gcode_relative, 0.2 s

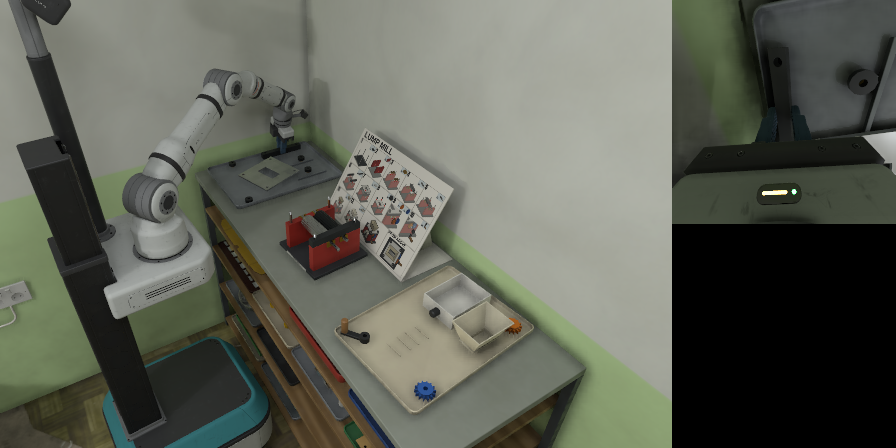R 664 397 28, 1 23 -97, -5 -97 -23, 21. Base. Camera -183 -1237 1018, 45 66 -60, 83 -56 0

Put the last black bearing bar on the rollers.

G91 G1 X-0.6 Y0.6 Z10.7 A0.0 B0.0 C0.0 S0.2
